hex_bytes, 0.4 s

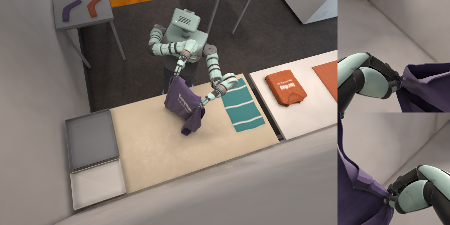R 69 837 544, -36 71 -61, -35 -71 -61, 0, tips 15 38 103, 19 48 106, 5 44 104. L 200 806 330, -51 71 -49, 51 71 49, 0, tips 15 -43 102, 19 -50 107, 7 -43 104. Base. Camera 1430, 2 94 34, 100 -3 0

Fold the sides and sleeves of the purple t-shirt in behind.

8968C27A1800800800FFF8008008008008008008008008007756B26DA8027EB7CFFFF800800800800800800800800800800800800
